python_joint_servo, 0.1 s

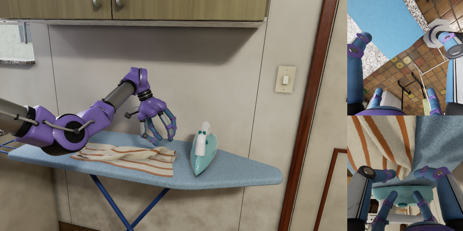R joints 42 31 65 45 -128 72, 650 -662 960, 0 -42 -91, 69 -66 30, 65, tips 0 -43 179, 42 0 179, 0 42 179, -42 0 179. L joints -1 137 118 -70 81 -93, 444 406 1199, 0 0 -100, 0 -100 0, 195, tips 0 110 179, 110 0 179, 0 -110 179, -110 0 179. Camera -268 -806 1345, 95 11 -30, 13 -99 3
right.servo_j([0.730, 0.535, 1.130, 0.781, -2.234, 1.254])
right.gripper.move(0.065)
right.move_thumb(0.000, -0.043, 0.179)
right.move_index(0.042, 0.000, 0.179)
right.move_middle(0.000, 0.042, 0.179)
right.move_ring(-0.042, 0.000, 0.179)
left.servo_j([-0.025, 2.394, 2.054, -1.223, 1.420, -1.630])
left.gripper.move(0.195)
left.move_thumb(0.000, 0.110, 0.179)
left.move_index(0.110, 0.000, 0.179)
left.move_middle(0.000, -0.110, 0.179)
left.move_ring(-0.110, 0.000, 0.179)

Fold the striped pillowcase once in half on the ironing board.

right.servo_j([0.696, 0.607, 1.172, 1.006, -2.329, 1.322])
right.gripper.move(0.066)
right.move_index(0.043, 0.000, 0.179)
right.move_middle(0.000, 0.043, 0.179)
right.move_ring(-0.043, 0.000, 0.179)
left.servo_j([-0.025, 2.395, 2.055, -1.222, 1.419, -1.630])
